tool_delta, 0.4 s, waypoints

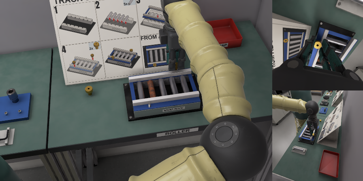R 74 759 797, 0 100 1, 13 1 -99, 22. Camera 1700, -5 74 67, 100 7 0

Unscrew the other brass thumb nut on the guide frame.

R500500500500500480478
